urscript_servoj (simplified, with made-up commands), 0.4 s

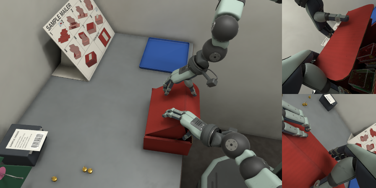R joints 102 12 70 104 71 23 1, 476 -23 926, -13 -1 -99, 99 1 -13, 81, tips 13 -10 103, 17 88 104, 3 90 106, -11 90 102. L joints 36 55 98 122 -25 32 -139, 471 91 891, 53 -22 -82, -66 50 -56, 81, tips 13 9 104, 18 -83 106, 3 -90 106, -11 -91 102. Torso joints 775. Base. Camera 508 538 1504, 13 -67 -73, -98 -21 2
right: servoj([1.7716, 0.2041, 1.2276, 1.8151, 1.2420, 0.3940, 0.0156])
right: rq_move(0)
right: set_thumb([0.013, -0.010, 0.103])
right: set_index([0.017, 0.088, 0.104])
right: set_middle([0.003, 0.090, 0.106])
right: set_ring([-0.011, 0.090, 0.102])
left: servoj([0.6209, 0.9535, 1.7128, 2.1275, -0.4335, 0.5521, -2.4234])
left: rq_move(0)
left: set_thumb([0.013, 0.009, 0.104])
left: set_index([0.018, -0.083, 0.106])
left: set_middle([0.003, -0.090, 0.106])
left: set_ring([-0.011, -0.091, 0.102])
set_torso([0.775])
set_base([0.000, 0.000, 0.0000])

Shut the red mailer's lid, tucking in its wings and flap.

right: servoj([1.7461, 0.2009, 1.2158, 1.8113, 1.2239, 0.3978, 0.0155])
right: set_index([0.018, 0.090, 0.104])
right: set_ring([-0.010, 0.089, 0.102])
left: servoj([0.6193, 0.9516, 1.7122, 2.1259, -0.4366, 0.5509, -2.4256])
left: rq_move(2)
left: set_thumb([0.013, 0.010, 0.104])
left: set_index([0.018, -0.089, 0.104])
set_base([0.000, 0.000, -0.0002])
